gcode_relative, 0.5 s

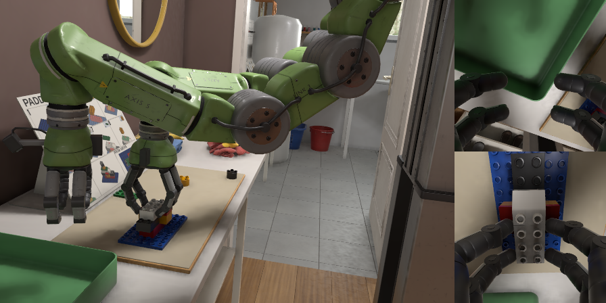R 469 193 76, 1 0 -100, -100 3 -1, 30, tips 19 -23 146, 18 23 145, -18 23 146, -18 -23 146. L 522 410 136, 0 0 -100, 41 -91 0, 42, tips 19 29 131, 18 -29 131, -18 -29 131, -18 29 131. Base. Camera 166 985 433, 18 -95 -26, -98 -20 6

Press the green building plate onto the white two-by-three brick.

T1 G91 G1 X-0.2 Y0.2 Z2.0 A0.0 B0.0 C0.0 S47.4
T1 M100 (thumb) 0.0 -6.0 0.6
T1 M100 (index) 0.0 11.8 1.7
T1 M100 (middle) 0.0 5.9 0.2
T1 M100 (ring) 0.0 -7.5 -0.3
T2 G91 G1 X0.0 Y0.0 Z0.0 A0.0 B0.0 C0.0 S42.2
